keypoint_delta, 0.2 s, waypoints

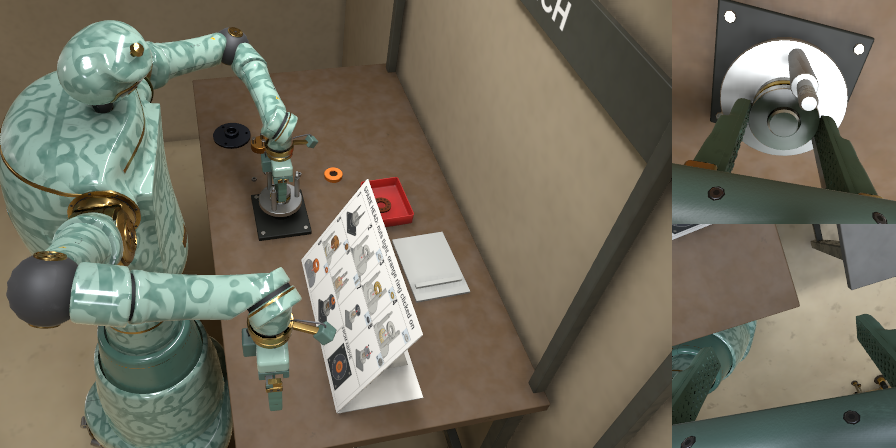R -59 971 543, 1 100 0, 13 0 -99, 110. L -88 1187 1187, -1 100 0, 21 0 -98, 53. Base. Camera 1290, 3 74 67, 100 -5 0

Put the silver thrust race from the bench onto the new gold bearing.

R500500500 L500503500498501510503501490 B500500500
